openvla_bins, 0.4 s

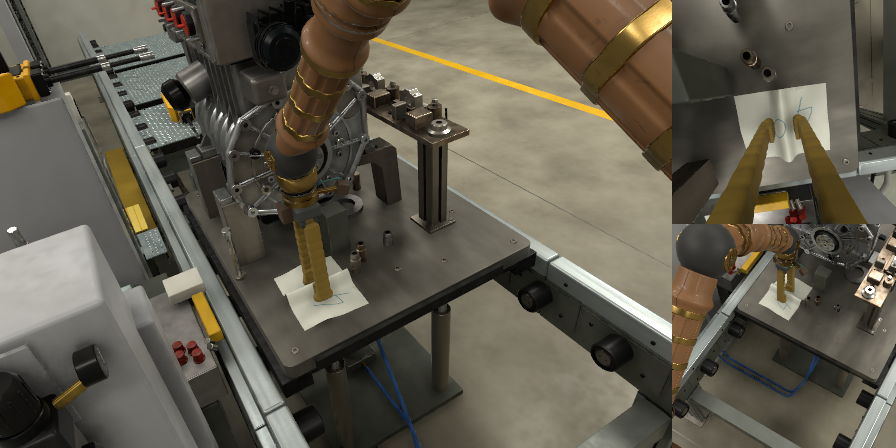R -42 129 1049, 12 81 58, 43 48 -76, 38. Camera 1327, -12 -81 -58

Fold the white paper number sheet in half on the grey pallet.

127 126 127 128 128 128 47
